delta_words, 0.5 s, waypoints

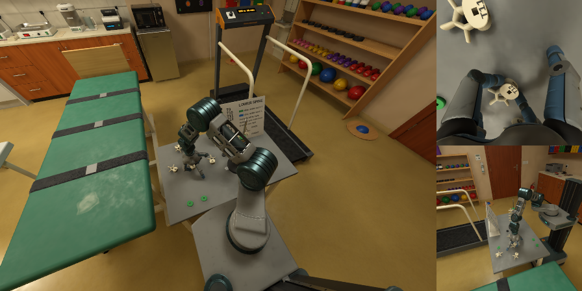R -165 843 491, 0 100 0, -72 0 -69, 34, tips 0 -26 156, 102 0 154, 0 27 157, -106 0 152. Base. Head -22 52. Camera 861, 0 78 62, 100 0 0

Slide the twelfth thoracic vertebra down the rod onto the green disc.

R right 1 up 18 close 14t500509497i497500502m500483492r497500498 B500500500
